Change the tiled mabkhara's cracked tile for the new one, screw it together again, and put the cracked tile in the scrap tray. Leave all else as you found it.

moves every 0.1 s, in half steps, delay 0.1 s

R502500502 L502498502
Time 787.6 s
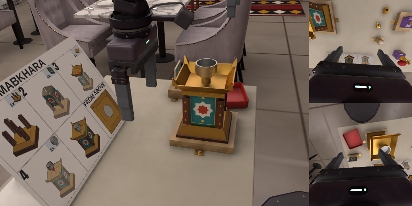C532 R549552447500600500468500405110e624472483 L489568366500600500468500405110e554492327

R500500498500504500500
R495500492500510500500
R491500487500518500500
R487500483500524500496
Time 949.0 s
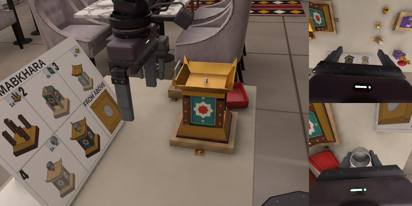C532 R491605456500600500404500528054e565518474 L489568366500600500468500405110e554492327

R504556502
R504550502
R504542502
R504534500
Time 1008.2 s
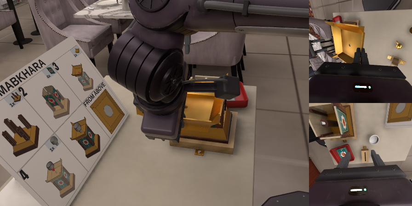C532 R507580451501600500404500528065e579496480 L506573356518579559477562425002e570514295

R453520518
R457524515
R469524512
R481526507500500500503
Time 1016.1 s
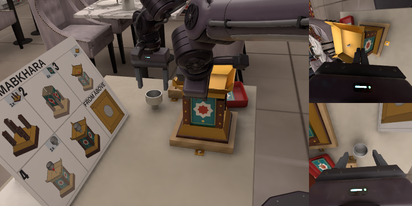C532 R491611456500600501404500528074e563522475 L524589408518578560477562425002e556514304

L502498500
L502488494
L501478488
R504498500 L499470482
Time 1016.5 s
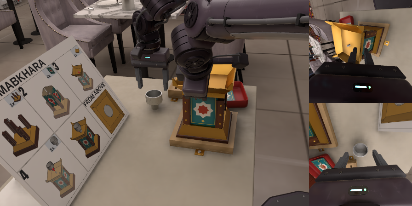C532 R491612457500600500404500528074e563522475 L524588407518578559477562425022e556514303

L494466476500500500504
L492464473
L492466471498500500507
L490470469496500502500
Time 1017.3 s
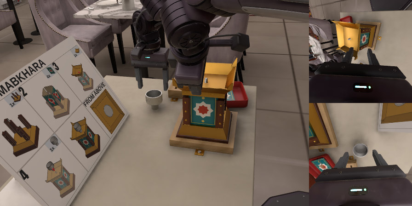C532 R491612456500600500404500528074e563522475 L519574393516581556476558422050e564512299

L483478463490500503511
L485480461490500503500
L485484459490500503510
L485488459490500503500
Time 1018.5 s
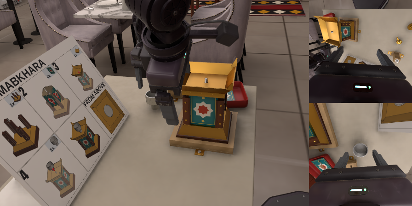C532 R491612456500600501404500528074e563522475 L507567366512590541473543414110e570501304

L495498482496500502500
hold
hold
hold
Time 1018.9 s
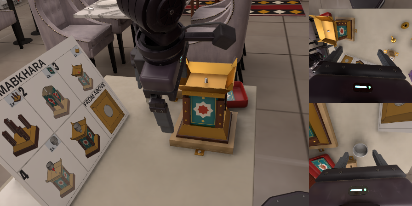C532 R491612456500600500404500528074e563522475 L505567362512591539473541413110e570500304

R502504502
R502512502500500500503
R504520502
R504524502500500502496
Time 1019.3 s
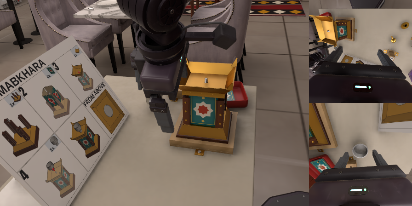C532 R491614456500600500404500528074e563524474 L505567362512591539473541413110e570500304

R504526502
R504528502500500500494
R504528502
R504526500e492530497 L502498500
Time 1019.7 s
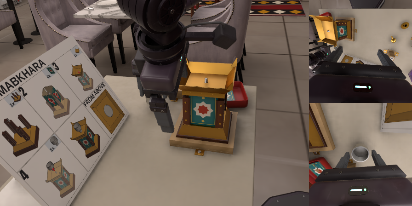C532 R491620457500600501404500528068e562526475 L505567362512591539473541413110e570500304

R504522502
R504520502
R504516502
R504510502500500500503
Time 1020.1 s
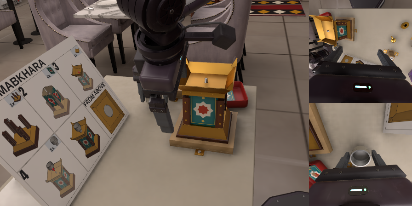C532 R491625457500600501404500528068e561531475 L505567362512591539473541413110e570499304

hold
hold
hold
R504498500500500500503
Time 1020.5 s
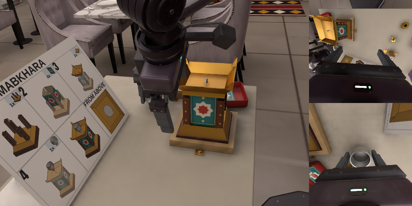C532 R491626457500600501404500528071e561532475 L505567362512591539473541413110e570499304

R504500502500500500495
R504500502
hold
R502498500500500502505
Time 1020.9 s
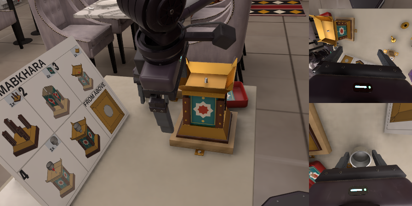C532 R491626457500600501404500528066e561532475 L505567362512591539473541413110e570499304

R502498500500500502514
R504498502
hold
hold
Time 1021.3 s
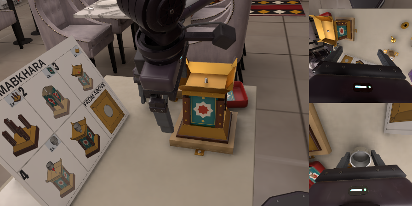C532 R491626457500600501404499528065e561531475 L505567362512591539473541413110e570499304

R504498502500500500492
R504498502500500500492
hold
R504498500498500500492
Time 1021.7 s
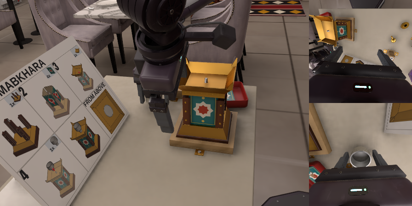C532 R491626457500600501404500528066e561531476 L505567362512591539473541413110e570499304

R504498500498500500492
R504498502500500500492
hold
R502498502500500500492
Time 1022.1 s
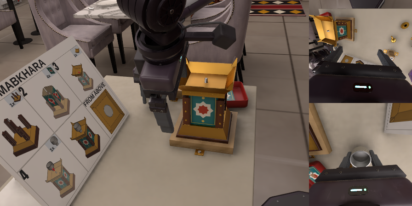C532 R491626457500600500404500528055e561531476 L505567362512591539473541413110e570499304

hold
R504500502500500500492
hold
R504500502500502500492
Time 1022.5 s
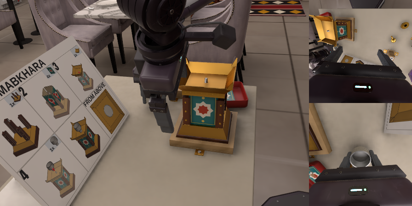C532 R491626457500600500404500528053e561531475 L505567362512591539473541413110e570499304

hold
R504500500500500500500
R504498500
hold
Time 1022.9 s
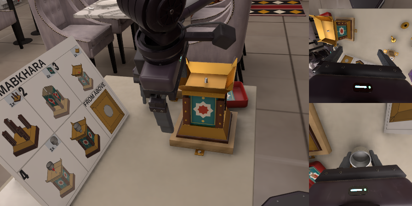C532 R491626457500600500404500529054e561532475 L505567362512591539473541413110e570499304

hold
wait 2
R504486502
R504472502
R504458502
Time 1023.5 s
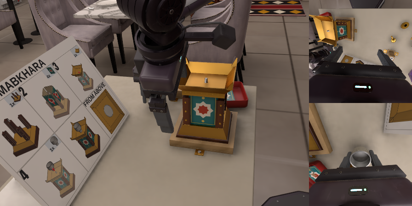C532 R491623457500600500404500529053e562530476 L505567362512591539473541413110e570499304

R504452502
R504448502
R504448502
R504448500
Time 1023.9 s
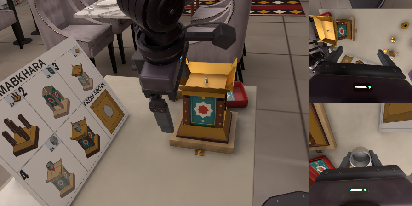C532 R491614457500600500404500529053e563525476 L505567362512591539473541413110e570499304

R504446500
R504446500
R504446500
R506448500
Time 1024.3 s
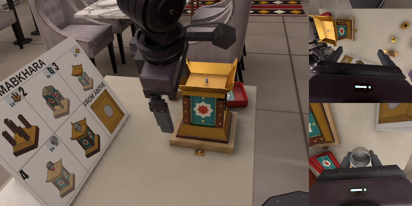C532 R491602456500600500404500529053e564519475 L505567362512591539473541413110e570499304

R506448500
R506448500
R508448497
R510450497
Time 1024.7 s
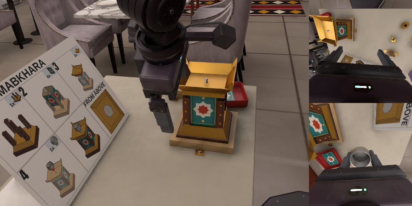C532 R491591456500600500404500529053e566513472 L505567362512591539473541413110e570499304

R510452497
R510456497e512478477
R512458493
R519456489
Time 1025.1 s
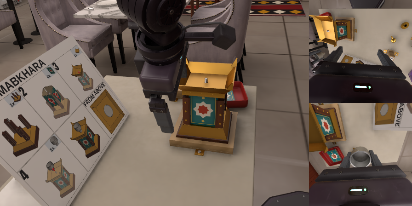C532 R493580454500600500404500529053e570506468 L505567362512591539473541413110e570500304

R523454482
R528456476e521466486
R534462469
R536470469
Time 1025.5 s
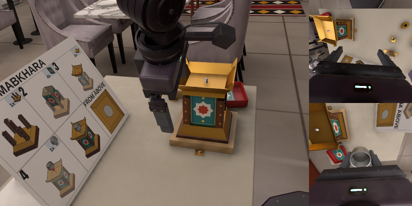C532 R498570449500600501404500529053e575499467 L505567362512591539473541413110e570499304

R536478469
R534488469e516480501
R536496469
R540498467
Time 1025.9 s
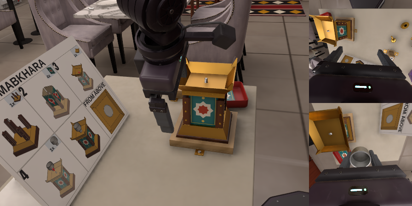C532 R505568442500600501404500529053e579494469 L505567362512591539473541413110e570499304

R541498465
R543498465
R543498465e512490503
R543498465
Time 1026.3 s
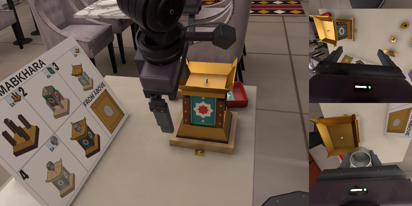C532 R513568435500600501404500529053e580492471 L505567362512591539473541413110e570499304

R541500465e514486495
R539500465
R538500467
R532502472
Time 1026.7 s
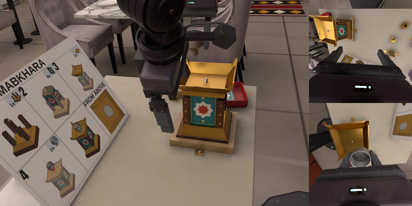C532 R522568426500600501404500529053e584489472 L505567362512591539473541413110e570499304

R530508476
R527524480
R521538484
R514542493
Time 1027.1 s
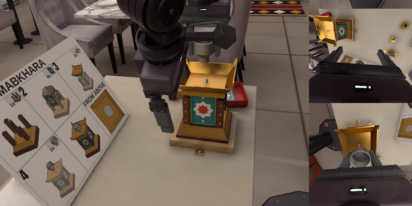C532 R527573421500600501404500529053e583490473 L505567362512591539473541413110e570499304

R506536500
R502526502
R504518502
R504508502
